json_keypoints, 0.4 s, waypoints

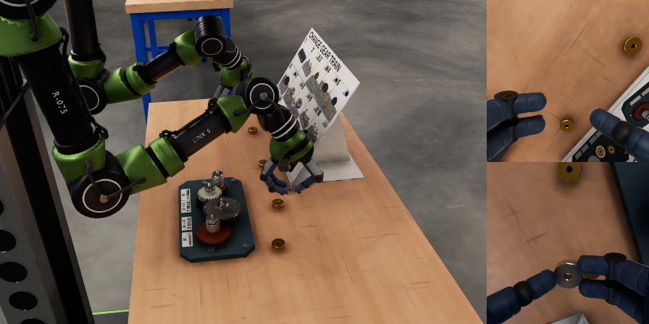R 505 -109 79, 1 0 -100, -95 31 -1, 18, tips 0 -18 129, 12 17 131, -12 16 130. L 419 203 121, 0 0 -100, 85 52 0, 38, tips 0 28 130, 12 -27 130, -12 -27 131. Base. Camera 327 -951 698, 8 84 -53, 99 -10 -2
{"right": {"points": [503.8, -108.8, 198.7, 522.9, -114.9, 78.9, 487.1, -103.4, 78.5], "thumb": [0.0, -18.3, 129.4], "index": [11.5, 16.5, 131.0], "middle": [-11.5, 16.3, 130.4]}, "left": {"points": [418.8, 202.9, 241.3, 443.4, 217.7, 121.3, 394.2, 187.8, 121.4], "thumb": [0.0, 27.9, 129.7], "index": [11.5, -26.7, 130.4], "middle": [-11.5, -26.9, 130.8]}, "base": [0.0, 0.0, 0.000]}

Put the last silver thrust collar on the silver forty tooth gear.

{"right": {"points": [411.7, -108.5, 222.2, 423.3, -111.4, 102.3, 401.3, -106.0, 102.2], "thumb": [0.0, -14.2, 127.5], "index": [11.5, 11.9, 128.4], "middle": [-11.5, 12.8, 128.6]}, "left": {"points": [419.0, 202.8, 241.3, 443.4, 217.6, 121.3, 394.4, 187.9, 121.3], "thumb": [0.0, 27.6, 129.9], "index": [11.5, -26.8, 130.3], "middle": [-11.5, -26.9, 130.6]}}
